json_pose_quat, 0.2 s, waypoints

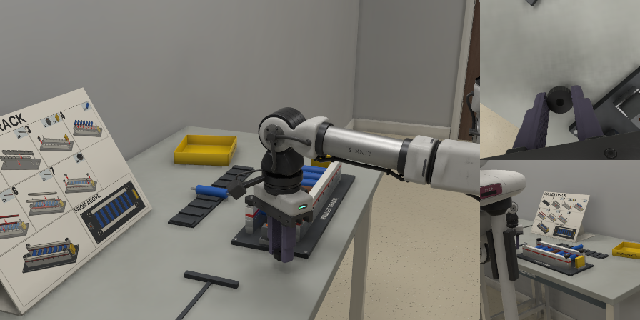R 702 172 856, 0 0 -100, 51 -86 0, 26. Base. Camera 812 1077 1354, -4 -94 -34, -100 4 -1
{"arm": {"position": [0.702, 0.172, 0.856], "rotation": [0.000, -0.964, -0.266, 0.001], "gripper": 0.026}, "base": [0.000, 0.000, 0.000]}

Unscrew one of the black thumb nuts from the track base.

{"arm": {"position": [0.703, 0.173, 0.840], "rotation": [0.000, -0.966, -0.257, 0.000], "gripper": 0.000}}
